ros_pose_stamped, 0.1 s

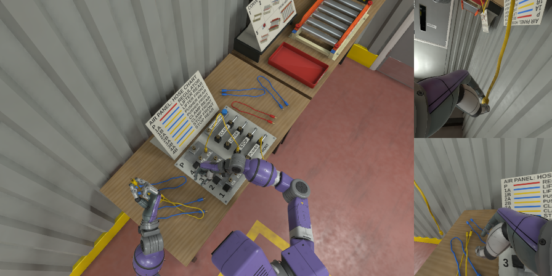R 582 -16 1022, -24 64 -73, 94 35 0, 14, tips 15 26 124, 15 67 125, 6 44 74, -10 40 66. L 574 221 1373, 76 29 59, -35 94 0, 3, tips 15 -35 125, 16 -59 126, 7 -46 62, -10 -43 56. Base. Camera 184 113 2370, 39 -18 -90, -46 -89 -2
right_pose: {position: {x: 0.5822, y: -0.0164, z: 1.0216}, orientation: {x: -0.531, y: -0.764, z: -0.209, w: 0.301}}
right_gripper: {position: 0.0142}
right_thumb: {thumb_x: 0.0145, thumb_y: 0.0261, thumb_z: 0.1241}
right_index: {index_x: 0.0148, index_y: 0.0670, index_z: 0.1254}
right_middle: {middle_x: 0.0064, middle_y: 0.0437, middle_z: 0.0737}
right_ring: {ring_x: -0.0098, ring_y: 0.0402, ring_z: 0.0662}
left_pose: {position: {x: 0.5737, y: 0.2212, z: 1.3731}, orientation: {x: -0.081, y: 0.446, z: 0.160, w: 0.877}}
left_gripper: {position: 0.0026}
left_thumb: {thumb_x: 0.0153, thumb_y: -0.0346, thumb_z: 0.1248}
left_index: {index_x: 0.0159, index_y: -0.0587, index_z: 0.1257}
left_middle: {middle_x: 0.0069, middle_y: -0.0457, middle_z: 0.0618}
left_ring: {ring_x: -0.0100, ring_y: -0.0435, ring_z: 0.0557}
base: {forward: 0.0000, left: 0.0000, turn_left: 0.000}

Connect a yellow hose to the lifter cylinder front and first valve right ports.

right_pose: {position: {x: 0.5864, y: -0.0037, z: 1.0027}, orientation: {x: -0.532, y: -0.764, z: -0.209, w: 0.301}}
right_gripper: {position: 0.0140}
right_thumb: {thumb_x: 0.0146, thumb_y: 0.0260, thumb_z: 0.1243}
right_index: {index_x: 0.0146, index_y: 0.0666, index_z: 0.1253}
right_middle: {middle_x: 0.0062, middle_y: 0.0432, middle_z: 0.0747}
right_ring: {ring_x: -0.0099, ring_y: 0.0400, ring_z: 0.0657}
left_pose: {position: {x: 0.5737, y: 0.2213, z: 1.3630}, orientation: {x: -0.081, y: 0.447, z: 0.160, w: 0.876}}
left_gripper: {position: 0.0000}
left_thumb: {thumb_x: 0.0168, thumb_y: -0.0521, thumb_z: 0.1187}
left_index: {index_x: 0.0187, index_y: -0.0411, index_z: 0.1190}
left_ring: {ring_x: -0.0099, ring_y: -0.0434, ring_z: 0.0558}
